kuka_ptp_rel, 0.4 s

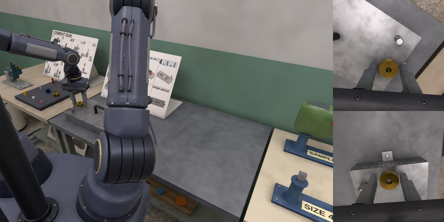R joints -35 44 -17 107 -11 38 139, 419 -58 863, 0 0 -100, -95 31 0, 43. L joints 33 48 42 92 -58 64 -138, 511 255 864, 0 0 -100, -17 99 0, 43. Torso joints 506. Base. Camera -252 -375 1391, 82 22 -53, 27 -96 1

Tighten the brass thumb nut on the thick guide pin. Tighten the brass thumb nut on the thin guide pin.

R: PTP_REL {A1 4.27, A2 -0.98, A3 5.73, A4 0.15, A5 -6.38, A6 0.94, A7 -18.06}
L: PTP_REL {A1 -1.88, A2 -1.54, A3 -3.20, A4 0.21, A5 2.56, A6 -1.68, A7 21.68}
SET_torso({t1 -1.6})
